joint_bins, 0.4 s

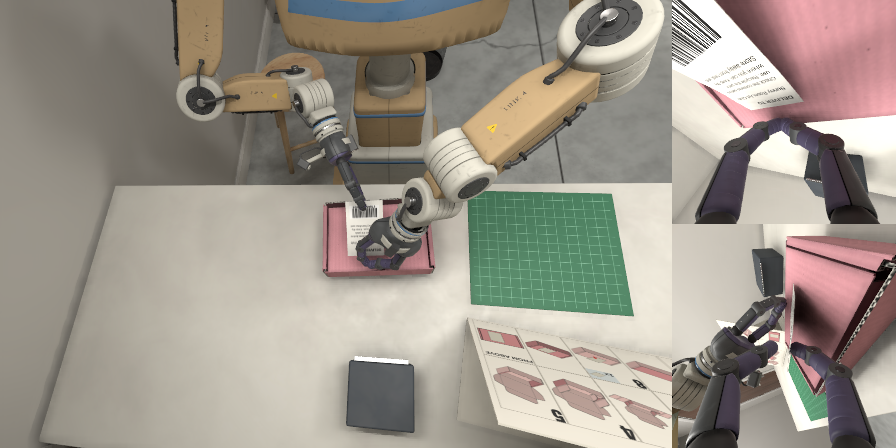R joints 41 24 -115 116 75 -46 -151, 384 -46 922, 83 44 -35, -39 0 -92, 13, tips 0 -15 146, 0 14 146. L joints 86 0 -113 62 -40 4 50, 498 -25 883, 22 -42 -88, 33 88 -33, 0, tips 0 2 144, 0 -7 146. Torso joints 546. Base. Camera 659 20 1573, -33 -16 -93, -8 99 -15

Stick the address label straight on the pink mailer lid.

127 128 130 128 127 128 127 16 128 133 128 128 129 128 130 128 129 130 127 128 129 0 128 131 130 128 125 133 128 128 128 128
